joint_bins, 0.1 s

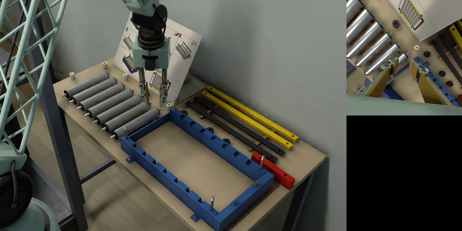R joints -16 31 116 -1 32 -26, 674 179 102, 1 0 -100, 67 -75 1, 43. Torso joints 55. Camera -42 -694 990, 52 55 -65, 73 -68 0

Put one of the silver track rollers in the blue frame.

126 126 134 127 124 156 63 128
